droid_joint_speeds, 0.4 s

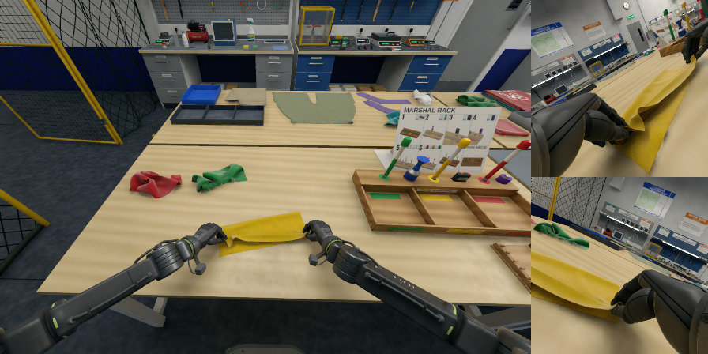R joints 9 47 -49 113 -13 -38 83, 471 -141 21, 33 34 -88, 94 -1 34, 0, tips 12 37 104, 18 46 105, 3 45 104, -11 40 102, -23 42 92. L joints 10 53 -48 113 10 -23 55, 449 143 25, 23 -37 -90, -89 30 -35, 0, tips 13 -37 105, 18 -44 106, 2 -41 106, -11 -38 102, -23 -39 92. Torso joints 763. Base. Head 0 45. Camera 134 0 636, 71 0 -71, 0 -100 0

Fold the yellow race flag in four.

[0.00, -0.01, 0.03, 0.04, 0.01, -0.08, 0.02, 1.00, 0.000, 0.000, 0.000, 0.000, 0.000, 0.000, 0.000, 0.000, 0.000, 0.000, 0.000, 0.000, 0.000, 0.000, 0.000, 0.11, 0.06, -0.08, 0.01, 0.16, 0.06, -0.02, 1.00, 0.000, 0.000, 0.000, 0.000, 0.000, 0.000, 0.000, 0.000, 0.000, 0.000, 0.000, 0.000, 0.000, 0.000, 0.000, 0.000, 0.000, 0.000, 0.000, 0.00, 0.00]
